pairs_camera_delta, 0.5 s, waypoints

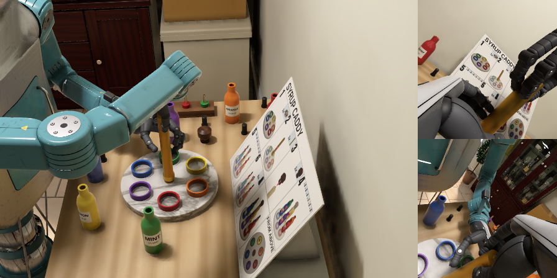R -111 -37 1330, 4 77 64, -44 -56 70, 17, tips 15 30 124, 21 62 125, 4 63 125. L -107 16 1383, 28 65 -71, -96 20 -19, 36, tips 15 -21 124, 21 -72 125, 4 -72 125. Base. Camera 1026, -4 -77 -64

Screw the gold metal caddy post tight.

R: position x=+0 y=-1 z=+1 rotation rx=+0.9 ry=+16.0 rz=+13.1 grip=-15 thumb thumb_x=+2 thumb_y=+19 thumb_z=-6 index index_x=-1 index_y=-11 index_z=-3 middle middle_x=+1 middle_y=-7 middle_z=-3 | L: position x=+0 y=+0 z=+0 grip=+1 thumb thumb_x=+0 thumb_y=+0 thumb_z=+0 index index_x=+0 index_y=+0 index_z=+0 middle middle_x=+0 middle_y=+0 middle_z=+0 | base forward=+0 left=+0 turn_left=+0.0
